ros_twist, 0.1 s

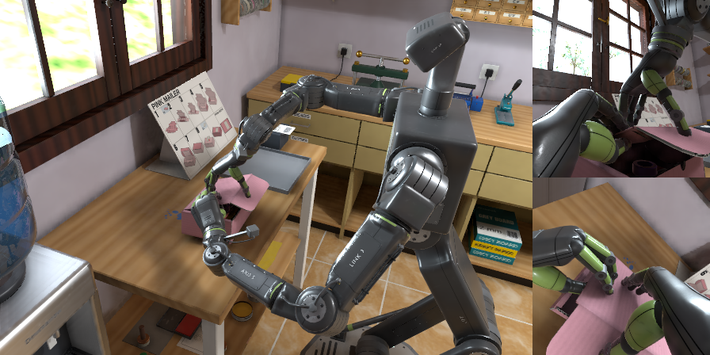R 515 47 955, -16 1 -99, 99 6 -15, 96, tips 13 -9 123, 21 104 125, 5 105 125, -13 104 121, -28 103 103. L 532 87 953, 19 -92 -34, -59 17 -79, 3, tips 12 -35 124, 21 -51 124, 4 -55 124, -13 -58 122, -26 -60 108. Base. Camera 141 1022 1644, 22 -83 -52, -96 -29 5

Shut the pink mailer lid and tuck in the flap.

right_twist: {linear: {x: 0.000, y: 0.000, z: 0.000}, angular: {x: 0.00, y: 0.00, z: 0.00}}
right_gripper: {position: 0.084}
right_thumb: {thumb_x: -0.009, thumb_y: 0.012, thumb_z: 0.012}
right_index: {index_x: 0.002, index_y: -0.030, index_z: 0.009}
right_middle: {middle_x: 0.000, middle_y: -0.048, middle_z: 0.002}
right_ring: {ring_x: 0.000, ring_y: -0.032, ring_z: 0.000}
right_little: {little_x: 0.000, little_y: -0.031, little_z: 0.019}
left_twist: {linear: {x: 0.000, y: 0.000, z: 0.000}, angular: {x: 0.00, y: 0.00, z: 0.00}}
left_gripper: {position: 0.000}
left_thumb: {thumb_x: 0.000, thumb_y: 0.000, thumb_z: 0.000}
left_index: {index_x: 0.000, index_y: 0.000, index_z: 0.000}
left_middle: {middle_x: 0.000, middle_y: 0.000, middle_z: 0.000}
left_ring: {ring_x: 0.000, ring_y: 0.000, ring_z: 0.000}
left_little: {little_x: -0.032, little_y: -0.013, little_z: 0.000}
cmd_vel: {linear: {x: 0.000, y: 0.000}, angular: {z: 0.00}}
